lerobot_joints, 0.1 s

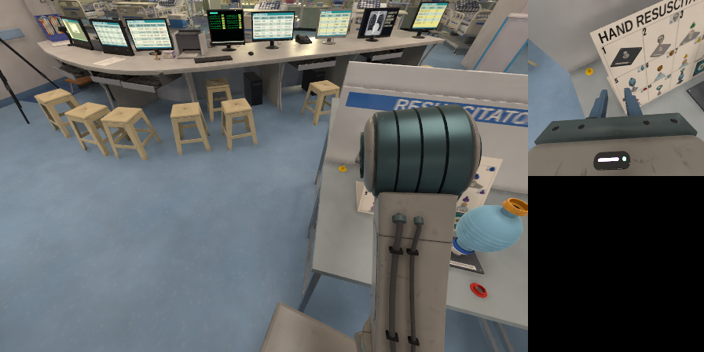R joints -39 28 -35 108 -13 8 40, 679 58 234, 68 -15 -72, -24 -97 -2, 30. Torso joints 480. Base. Camera -2 184 736, 65 30 -69, 42 -91 0
{"j1.pos": -38.6, "j2.pos": 28.4, "j3.pos": -34.9, "j4.pos": 107.7, "j5.pos": -13.5, "j6.pos": 7.5, "j7.pos": 40.3, "grip.pos": 27, "t1.pos": 480.1, "forward.pos": 0.0, "left.pos": 0.0, "turn_left.pos": 0.0}

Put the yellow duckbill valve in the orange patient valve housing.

{"j1.pos": -41.3, "j2.pos": 33.1, "j3.pos": -34.6, "j4.pos": 103.8, "j5.pos": -12.3, "j6.pos": 7.1, "j7.pos": 41.9, "grip.pos": 27, "t1.pos": 480.1, "forward.pos": 0.0, "left.pos": 0.0, "turn_left.pos": 0.0}
